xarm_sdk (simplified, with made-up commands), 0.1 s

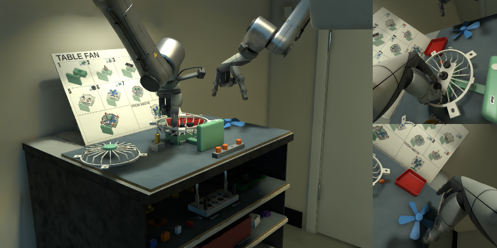R 664 -261 113, 0 0 -100, 99 13 0, 74, tips 9 -10 133, 17 112 134, 6 47 80, -11 43 71. L 622 4 62, 0 0 -100, -82 58 0, 10, tips 15 -32 134, 17 -69 135, 6 -47 80, -11 -43 71. Camera -245 675 346, 75 -62 -25, -64 -77 -2
right.set_servo_cartesian([663.7, -261.1, 112.6, -180.0, -0.2, 97.4])
right.set_gripper_position(603)
right.move_thumb(8.8, -10.2, 132.6)
right.move_index(16.6, 112.4, 134.2)
right.move_middle(6.3, 46.7, 79.7)
right.move_ring(-10.8, 43.5, 71.3)
left.set_servo_cartesian([622.4, 4.3, 62.2, 180.0, -0.2, -125.3])
left.set_gripper_position(81)
left.move_thumb(15.5, -31.7, 134.2)
left.move_index(16.8, -68.7, 135.5)
left.move_middle(6.4, -47.0, 80.1)
left.move_ring(-10.7, -43.5, 71.1)

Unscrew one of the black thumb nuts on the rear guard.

right.set_servo_cartesian([663.8, -260.9, 112.5, -180.0, -0.1, 97.4])
right.move_index(16.6, 112.5, 134.5)
right.move_middle(6.3, 46.7, 79.8)
right.move_ring(-10.8, 43.7, 70.6)
left.set_servo_cartesian([623.2, 4.2, 62.4, 180.0, -0.2, -125.1])
left.set_gripper_position(64)
left.move_thumb(15.4, -30.7, 134.2)
left.move_index(16.8, -63.7, 135.5)
left.move_middle(6.2, -46.7, 79.9)
left.move_ring(-10.7, -43.5, 71.2)
